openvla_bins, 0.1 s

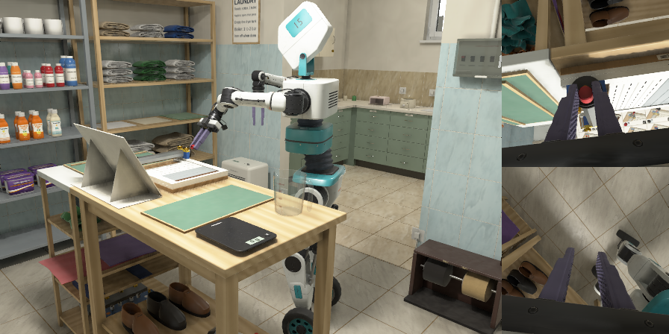R 41 -246 2392, 0 96 27, 100 1 -3, 34. L -290 -105 2193, -51 81 -30, 70 19 -69, 21. Base. Camera 572, 1 -96 -26

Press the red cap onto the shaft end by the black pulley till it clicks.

128 128 128 128 128 128 68 128 133 129 128 128 128 22 128 128 128
